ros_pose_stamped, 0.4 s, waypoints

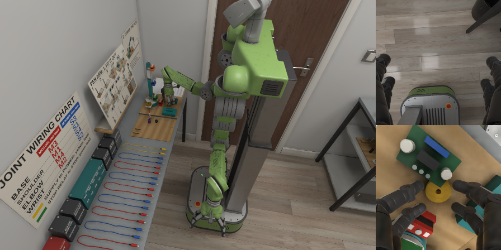R 460 -351 26, 0 0 -100, -60 80 0, 38, tips 19 -27 147, 18 27 146, -18 27 147, -18 -27 146. L 88 490 22, 3 34 -94, 100 -9 0, 126, tips 18 74 147, 18 -74 147, -18 -74 147, -18 74 147. Base. Camera 157 902 1082, 8 -70 -71, -99 -16 4
right_pose: {position: {x: 0.4598, y: -0.3510, z: 0.0258}, orientation: {x: 0.317, y: -0.948, z: -0.001, w: 0.000}}
right_gripper: {position: 0.0379}
right_thumb: {thumb_x: 0.0188, thumb_y: -0.0268, thumb_z: 0.1468}
right_index: {index_x: 0.0184, index_y: 0.0271, index_z: 0.1464}
right_middle: {middle_x: -0.0184, middle_y: 0.0270, middle_z: 0.1466}
right_ring: {ring_x: -0.0184, ring_y: -0.0267, ring_z: 0.1462}
left_pose: {position: {x: 0.0883, y: 0.4901, z: 0.0218}, orientation: {x: -0.727, y: -0.664, z: -0.128, w: 0.120}}
left_gripper: {position: 0.1261}
left_thumb: {thumb_x: 0.0184, thumb_y: 0.0740, thumb_z: 0.1466}
left_index: {index_x: 0.0184, index_y: -0.0741, index_z: 0.1465}
left_middle: {middle_x: -0.0184, middle_y: -0.0741, middle_z: 0.1465}
left_ring: {ring_x: -0.0184, ring_y: 0.0741, ring_z: 0.1465}
base: {forward: 0.0000, left: 0.0000, turn_left: 0.000}

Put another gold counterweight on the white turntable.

right_pose: {position: {x: 0.4604, y: -0.3505, z: 0.0152}, orientation: {x: 0.317, y: -0.948, z: 0.000, w: -0.001}}
right_gripper: {position: 0.0182}
right_thumb: {thumb_x: 0.0188, thumb_y: -0.0185, thumb_z: 0.1468}
right_index: {index_x: 0.0184, index_y: 0.0195, index_z: 0.1464}
right_middle: {middle_x: -0.0184, middle_y: 0.0181, middle_z: 0.1466}
right_ring: {ring_x: -0.0184, ring_y: -0.0191, ring_z: 0.1462}
left_pose: {position: {x: 0.0882, y: 0.4901, z: 0.0218}, orientation: {x: -0.727, y: -0.664, z: -0.128, w: 0.120}}
base: {forward: 0.0001, left: -0.0001, turn_left: 0.000}
